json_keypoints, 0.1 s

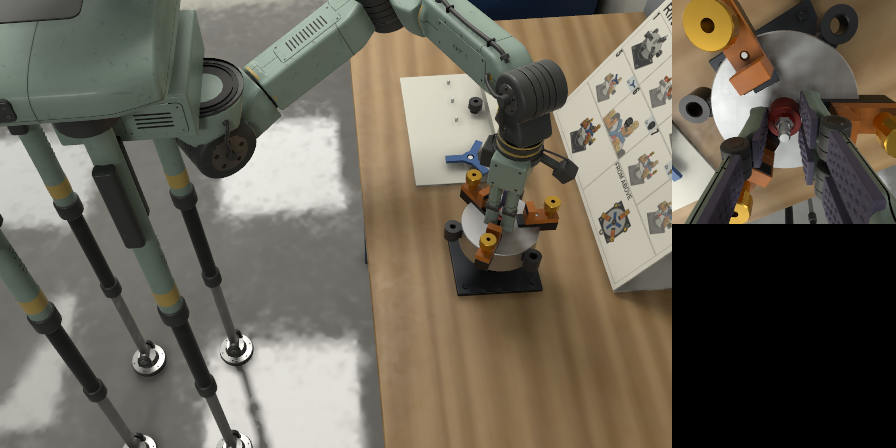R 679 -171 131, 0 0 -100, -51 -86 0, 23. Base. Camera 409 -854 1009, 1 61 -79, 100 -6 -4
{"arm": {"points": [678.3, -170.9, 250.7, 689.7, -152.1, 130.8, 667.8, -189.1, 130.6]}, "base": [0.0, 0.0, 0.000]}

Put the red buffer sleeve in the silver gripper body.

{"arm": {"points": [678.3, -170.9, 249.7, 692.3, -147.7, 129.8, 665.2, -193.5, 129.6]}}
